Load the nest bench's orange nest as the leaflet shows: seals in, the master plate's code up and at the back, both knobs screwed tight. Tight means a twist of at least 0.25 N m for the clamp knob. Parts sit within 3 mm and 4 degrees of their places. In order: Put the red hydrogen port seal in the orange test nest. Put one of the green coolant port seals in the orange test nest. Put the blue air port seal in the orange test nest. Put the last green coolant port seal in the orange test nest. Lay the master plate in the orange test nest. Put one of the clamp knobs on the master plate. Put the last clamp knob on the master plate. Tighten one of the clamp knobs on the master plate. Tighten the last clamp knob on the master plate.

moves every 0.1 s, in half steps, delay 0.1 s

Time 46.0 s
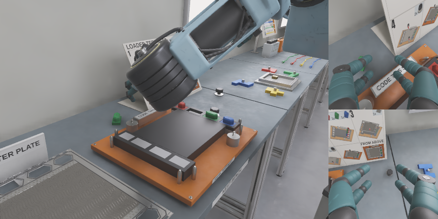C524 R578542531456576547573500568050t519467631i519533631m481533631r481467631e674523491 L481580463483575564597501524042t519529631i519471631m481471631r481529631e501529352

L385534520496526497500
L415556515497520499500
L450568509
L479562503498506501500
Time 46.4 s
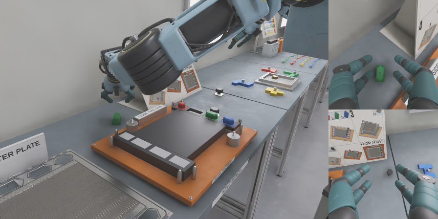C524 R577542531456576547573500568050t519467631i519533631m481533631r481467631e674523491 L462585467494576564599500510042t519529631i519471631m481471631r481529631e496525362

L497544499
hold
hold
hold
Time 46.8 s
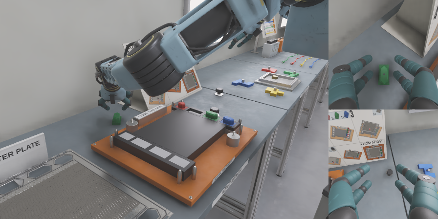C524 R578542531456576547573500568050t519467631i519533631m481533631r481467631e674523491 L460592467494576564600500508042t519529631i519471631m481471631r481529631e498528367

hold
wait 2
L504516498i500501500m500501500r500499500
L504534500t500497500i500506499m500506499r500494499
L504544500i500503500m500503500r500497500
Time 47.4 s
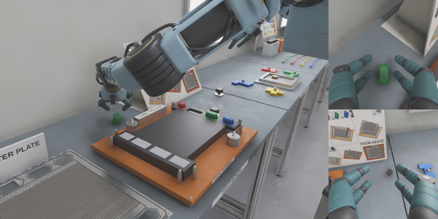C524 R578542531456576547573500568050t519467631i519533631m481533631r481467631e674523491 L460593467494577564600500508042t519529631i519471631m481471631r481529631e498528367

L505540502i500504499m500504499r500496499
L502526499t500501500i500500501m500499500r500501500
L504512498t500497499i500505499m500505499r500495499
L504502498500500500500t500499501i500499501m500499501r500501501
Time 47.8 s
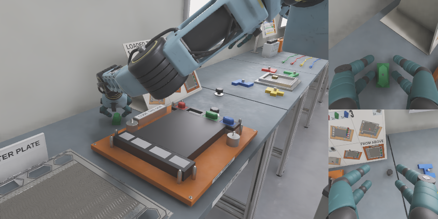C524 R577542531456576547573500568050t519467631i519533631m481533631r481467631e674523491 L461600468495577564600500508036t519527631i519475631m481475630r481525630e500531370

Lt500499501i500499500
L502498499r500502501
hold
Lt500488500i500512500m500512500r500488500
L501500497t500487500i500512500
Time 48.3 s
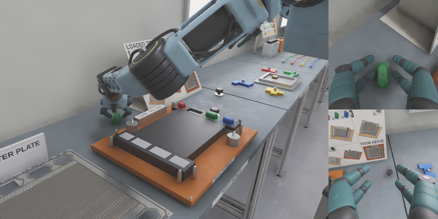C524 R578542531456576547573500568050t519467631i519533631m481533631r481467631e674523491 L461600468495577564600500508035t519526631i519475631m481474631r481526631e500531370

Lt500491500i500509500m500509500r500491500
Lt500497498i500504498m500505498r500495498
L502498499t500497497i500507497m500510496r500490496
L502496499t500495497i500509496m500513495r500487495
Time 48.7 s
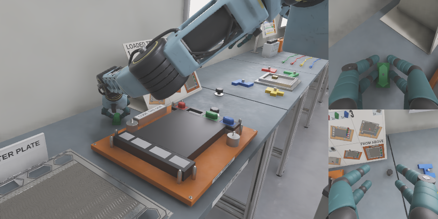C524 R578542531456576547573500568050t519467631i519533631m481533631r481467631e674523491 L461600468495577564600500508012t519514631i519485631m481482632r481518632e500531370

L502486499
L502468499500496500500m500512495r500488495
L504444498500490500500
L504418498500482500500
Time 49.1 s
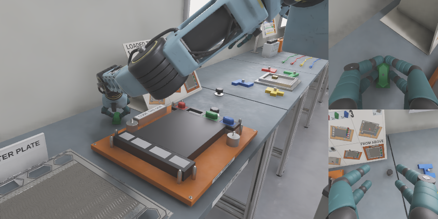C524 R577542531456576547573500568050t519467631i519533631m481533631r481467631e674523491 L461599468494577564600500509000t519510628i519493627m481483631r481517631e500531370

L517404498500474500500
L540398498500466500500
L572416499500460500500
L603444501500460500500
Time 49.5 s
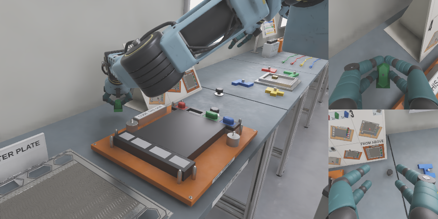C524 R577542531456576547573500568050t519467631i519533631m481533631r481467631e674523491 L463585467486577562598500522000t519509628i519494627m481483631r481517631e497527363

L624474501500460500500
L633490502502462499500e542548502
L637496500503462501500e549554514
L637498500503464501500
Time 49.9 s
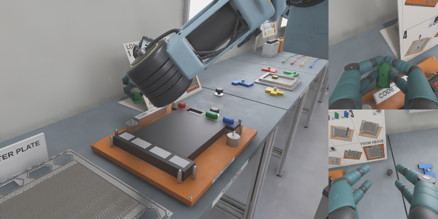C524 R578542531456576547573500568050t519467631i519533631m481533631r481467631e674523491 L480578467472577557590500543000t519509628i519494627m481483631r481517631e501531359

L639500499500464500500
L639498499500464500500
L639498499500464500500
L639500499500464500500e586552558
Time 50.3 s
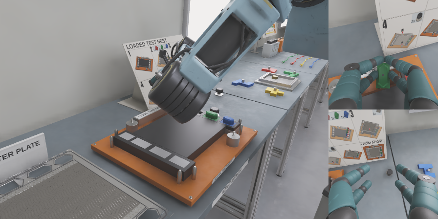C524 R578542531456576547573500568050t519467631i519533631m481533631r481467631e673523491 L502577467461577551579500561000t519509628i519494627m481483631r481517631e511541364

L632504500500466500500e595548557
L621512500500470500500e610544547
L595524498497476499500e613538527
L560536497e587524509
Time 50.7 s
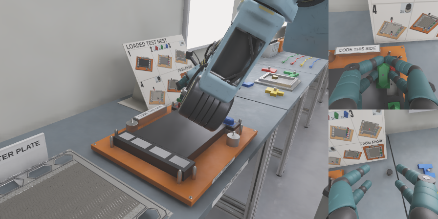C524 R578542531456576547573500568050t519467631i519533631m481533631r481467631e673523491 L524578467451576542566500575000t519509628i519494627m481483631r481517631e527550372

L529536495
L509526495500498500500
hold
hold
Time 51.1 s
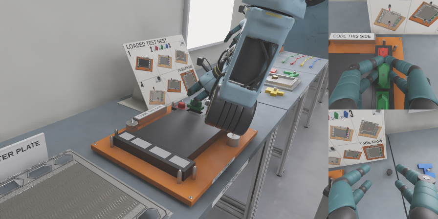C524 R578542531456576547573500568050t519467631i519533631m481533631r481467631e673523491 L531583467449577538561501579000t519509628i519494627m481483631r481517631e538553373

hold
hold
hold
hold
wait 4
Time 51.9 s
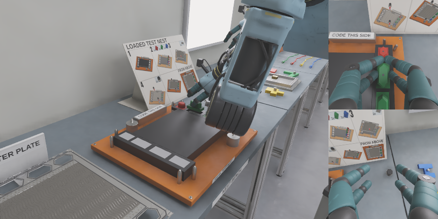C524 R578542531456576547573500568050t519467631i519533631m481533631r481467631e673523491 L531584467449577539561500579000t519509628i519494627m481483631r481517631e538553373

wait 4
L501500497
L499504498
L497508499
L497512499e511504499
L497514499e516504496
L499514498e520504496
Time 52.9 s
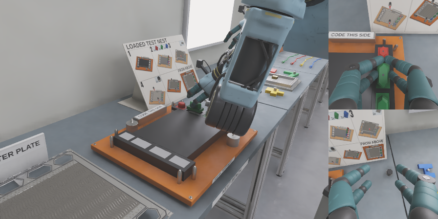C524 R578542531456576547573500568050t519467631i519533631m481533631r481467631e673523491 L531585467449577539561500579000t519509628i519494627m481483631r481517631e538553373

L499512498501500502500e516502496
L501514497e511502496
L500514496
L498514496
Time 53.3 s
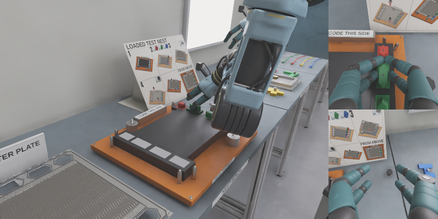C524 R578542531456576547573500568050t519467631i519533631m481533631r481467631e673523491 L531588467449577539561501580000t519509628i519494627m481483631r481517631e541553372

L499510498
hold
L501502497
hold
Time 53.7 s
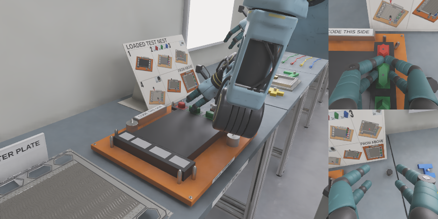C524 R578542531456576547573500568050t519467631i519533631m481533631r481467631e673523491 L531589467448576539561501580000t519509628i519494627m481483631r481517630e542553372

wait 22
Li500499500
L501496497t500505501i500494502m500506498r500494498
L501478497t500515503i500483504m500495500r500506500
L499454498t500520503i500477504m500487501r500513501
L499430498t500516501i500481502m500486500r500514500
L498420496t500509500m500490500r500510500e496498518
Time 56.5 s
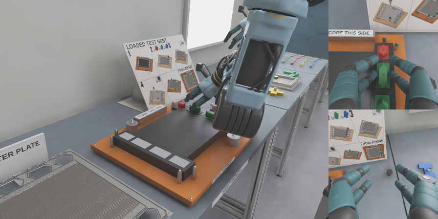C524 R578542531456576547573500568050t519467631i519533631m481533631r481467631e673523491 L531587467449577539561501579025t519522631i519481630m481478631r481522631e542553372

L501424497e495498521
L499438498m500499500r500501500
L501462497
hold
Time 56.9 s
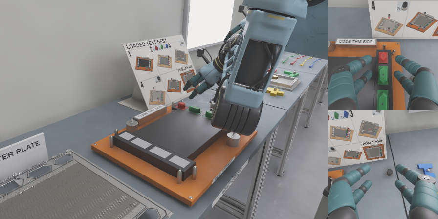C524 R578542531456576547573500568050t519467631i519533631m481533631r481467631e673523491 L531574467449577539561500579045t519531631i519470631m481469631r481531631e541553374

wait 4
L499500498
hold
L498500496
L498500496
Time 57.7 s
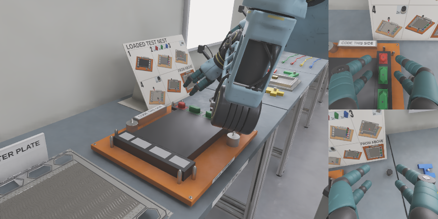C524 R578542531456576547573500568050t519467631i519533631m481533631r481467631e673523491 L531572467448576539561501580045t519531631i519469631m481469631r481531631e542553375

hold
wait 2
L488496495498498501500
L462492489494496506500e504500500
L421484473486492512500e513502495
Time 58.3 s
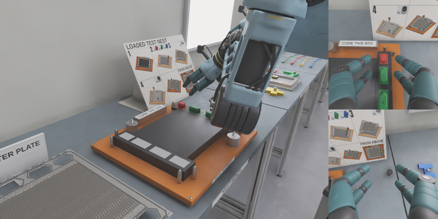C524 R578542531456576547573500568050t519467631i519533631m481533631r481467631e673523491 L530572467448577538560501580045t519531631i519469631m481469631r481531631e541553375

L378482448477488517500e524504489
L339482410463482520500e531504485
L312486366450476521500e538504482
L305496315434472518500e542504477
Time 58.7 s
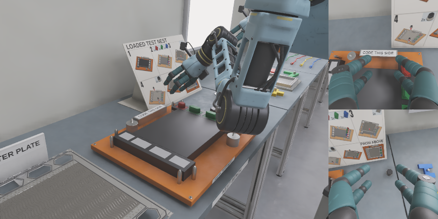C524 R578542531456576547573500568050t519467631i519533631m481533631r481467631e673523491 L509569458439576523554518582046t519531631i519469631m481469631r481531631e544554373

L317504267423470510500e546504472
L347510230416468501500e548502471
L387510211413468491500e545500470
L429506217417468482500e542498472
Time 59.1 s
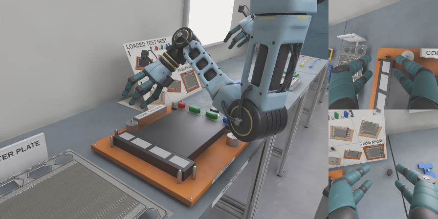C524 R578542531456576547573500569050t519467631i519533631m481533631r481467631e674523491 L479570420436574482540553575046t519531631i519469631m481469631r481531631e551554369

L465500250426472477500e535496476
L490496300442476477500e527496483
L501496365459482484500e519496489
L505496426e509498495
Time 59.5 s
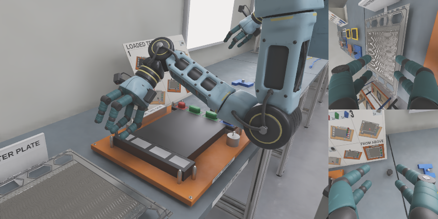C524 R578542531456576547573500568050t519467631i519533631m481533631r481467631e673523491 L473570380450567445539574555046t519531631i519469631m481469631r481531631e558554364

hold
hold
hold
L501500497
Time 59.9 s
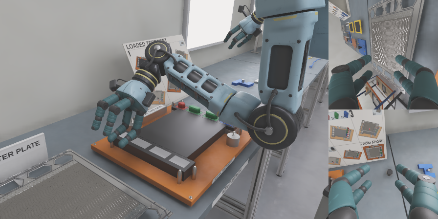C524 R578542531456576547573500568050t519467631i519533631m481533631r481467631e673523491 L474570374453564439539577551046t519531631i519469631m481469631r481531631e559553363

hold
L501508497
L501526497
L501544497
L501556497
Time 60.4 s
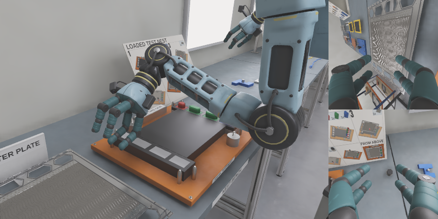C524 R578542531456576547573500568050t519467631i519533631m481533631r481467631e673523491 L474572374453564439539577551046t519531631i519469631m481469631r481531631e559553363

L501558497
L501552497
L501538497
hold
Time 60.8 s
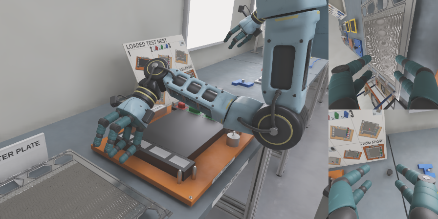C524 R578542531456576547573500568050t519467631i519533631m481533631r481467631e673523491 L474581374453564439539577551046t519531631i519469631m481469631r481531631e561553363

hold
L502502499
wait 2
L501500497
Lt500503500i500507500m500507500r500503500
Li500506501m500506501
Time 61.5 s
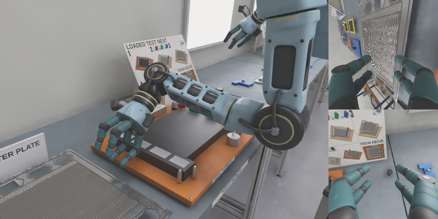C524 R578542531456576547573500568050t519467631i519533631m481533631r481467631e673523491 L474583374453564439539577551046t519531631i519469631m481469631r481531631e562553363

Li500513497m500513497
Li500513497m500513497
Li500513496m500513496
Li500512495m500513495
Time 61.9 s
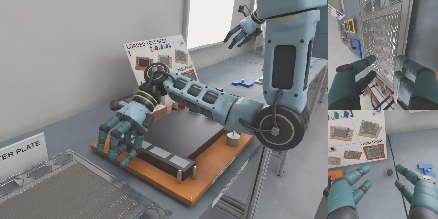C524 R578542531456576547573500568050t519467631i519533631m481533631r481467631e673523491 L474583374453564439539577551037t519534631i519481629m481480630r481533631e562553363

Li500512495m500512495
Li500512494m500512494
Li500511494m500511494
Li500511493m500511493
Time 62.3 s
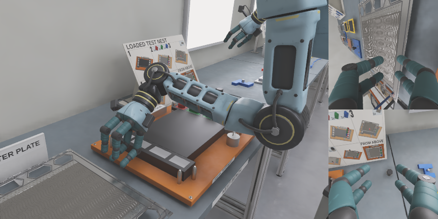C524 R578542531456576547573500568050t519467631i519533631m481533631r481467631e673523491 L474583374453564439539577551023t519534631i519495624m481495624r481533631e562553363

Li500511493m500511493
Li500510492m500510492
Li500510492m500509492
Li500507493m500507493
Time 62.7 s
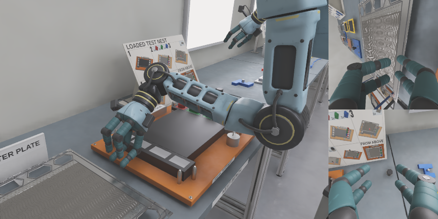C524 R578542531456576547573500568050t519467631i519533631m481533631r481467631e673523491 L474583374453564439539577551010t519534631i519507616m481507616r481533631e562553363

hold
L501510497
L501530497
L501550497
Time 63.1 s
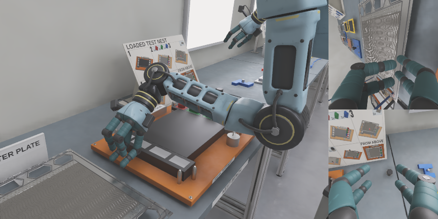C524 R578542531456576547573500568050t519467631i519533631m481533631r481467631e673523491 L474584374453564439539577551004t519534631i519514610m481514610r481533631e562553363

L501562497
L501558497500502500500
L500542496496502502500
L497524495495502503500
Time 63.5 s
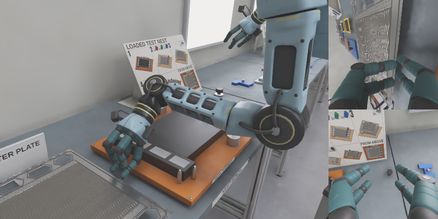C524 R578542531456576547573500568050t519467631i519533631m481533631r481467631e673523491 L474593373453564439539577551004t519534631i519514609m481514609r481533631e562553363

L496510493494500506500
L496504493492500507500
L496502493492500507500
L495500491492500507500
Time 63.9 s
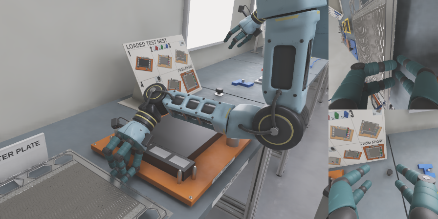C524 R578542531456576547573500568050t519467631i519533631m481533631r481467631e673523491 L473596373452561437537579548004t519534631i519514609m481514609r481533631e561553363

L495500491492500507500
L495500491492500507500
L495500491492500507500
L495500491492500507500
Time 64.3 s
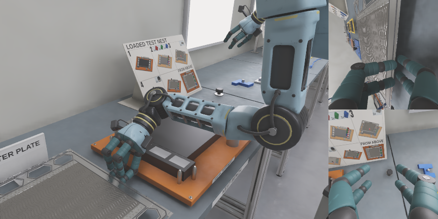C524 R578542531456576547573500568050t519467631i519533631m481533631r481467631e673523491 L472596371449555434534583544004t519534631i519514609m481514609r481534631e561553362

L495500491492500507500
L495502491492500507500
L495502491492500507500
L495502491492500507500
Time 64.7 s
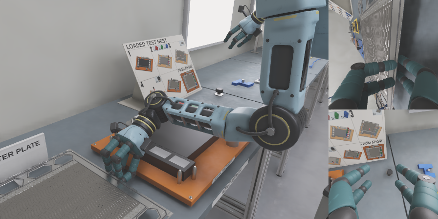C524 R578542531456576547573500568050t519467631i519533631m481533631r481467631e673523491 L471596370447550431531587540004t519534631i519514609m481514609r481534631e560553362

L494502489492500507500
L494502489493500504500
L494502489493500504500
L496502493495500503500
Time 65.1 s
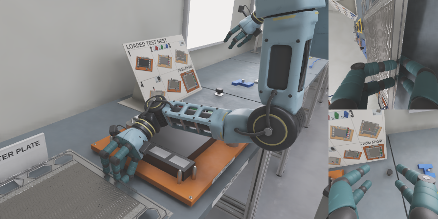C524 R578542531456576547573500568050t519467631i519533631m481533631r481467631e673523491 L470596369446545429527589536004t519534631i519514609m481514609r481534631e559553362

hold
L501500497
hold
hold
hold
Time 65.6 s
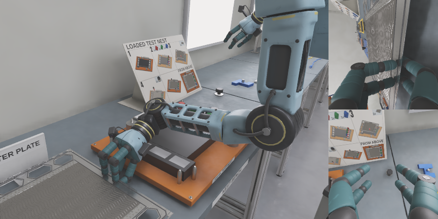C524 R578542531456576547573500568050t519467631i519533631m481533631r481467631e673523491 L470596368445543428526590534004t519534631i519514609m481514609r481534631e558553362

Lt500494500r500493500
Lt500488502r500495502
Lt500486501r500489499
Lt500485499r500488498
Lt500484497r500488498
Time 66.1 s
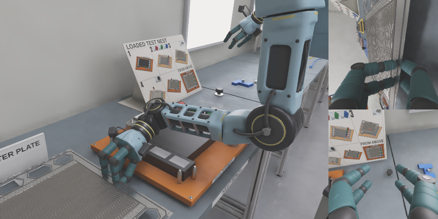C524 R578542531456576547573500568050t519467631i519533631m481533631r481467631e673523491 L470596368445543428526590534000t519522632i519514609m481514609r481526631e558553362

Lt500483496r500489498
Lt500481494i500502499r500489497
Lt500481493i500504498m500503497r500488496
Li500506497m500505496
Li500506498m500507495
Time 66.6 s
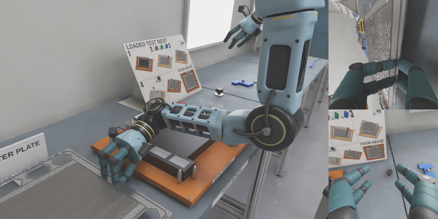C524 R578542531456576547573500568050t519467631i519533631m481533631r481467631e673523491 L470596368445543428527590534000t519517632i519511610m481512610r481520631e558553362

Li500506499m500507496
hold
L501500497499500503500
Le494500494
hold
Li500503498m500502498
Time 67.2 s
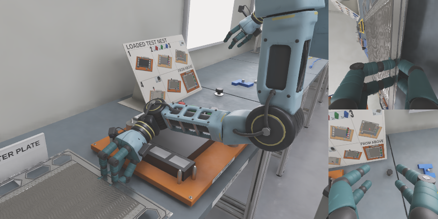C524 R578542531456576547573500568050t519467631i519533631m481533631r481467631e673523491 L470596368445542428526591533000t519518633i519512611m481513611r481520631e558553361

L499498498500500500500i500505496m500504497
Li500506494m500505495
Lm500507494
Li500507495
